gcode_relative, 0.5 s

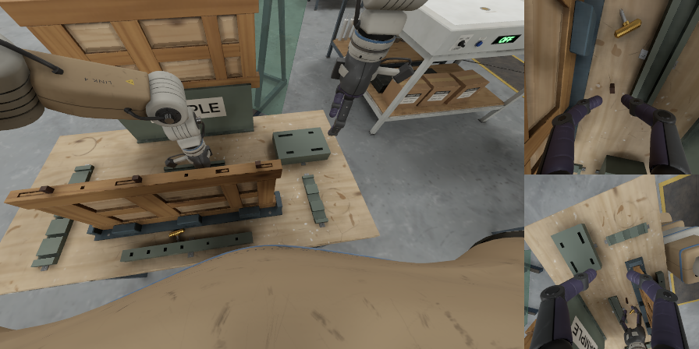R 376 -218 310, 0 1 -100, -93 37 0, 45, tips 0 -31 146, 0 30 146. L 399 130 87, -1 -1 -100, 94 34 -1, 27, tips 0 22 146, 0 -22 146. Base. Camera 87 -9 609, 49 -6 -87, -13 -99 0

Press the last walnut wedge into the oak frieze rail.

T1 G91 G1 X0.0 Y0.0 Z0.0 A0.0 B0.0 C0.0 S44.9
T2 G91 G1 X0.6 Y-1.0 Z-13.4 A0.0 B0.0 C0.0 S27.2
